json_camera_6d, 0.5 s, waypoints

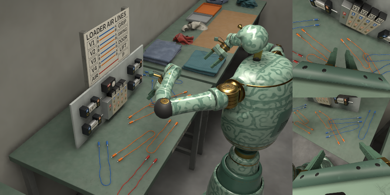R 412 -234 2106, -70 66 28, -21 -56 80, 110. L 20 -9 1775, -56 59 58, 25 -55 80, 26. Base. Camera 1234, 1 -82 -57
{"right": {"position": [0.412, -0.234, 2.106], "rotation": [-0.683, -0.503, -0.529, -0.206, -0.562, 0.801], "gripper": 0.110}, "left": {"position": [0.020, -0.009, 1.775], "rotation": [-0.792, -0.589, -0.161, 0.248, -0.551, 0.797], "gripper": 0.026}, "base": [0.000, 0.000, 0.000]}

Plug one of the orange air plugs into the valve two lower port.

{"right": {"position": [0.413, -0.234, 2.107], "rotation": [-0.683, -0.504, -0.529, -0.207, -0.561, 0.801], "gripper": 0.110}, "left": {"position": [0.020, -0.009, 1.776], "rotation": [-0.791, -0.590, -0.160, 0.249, -0.550, 0.797], "gripper": 0.026}, "base": [0.069, -0.088, 0.124]}
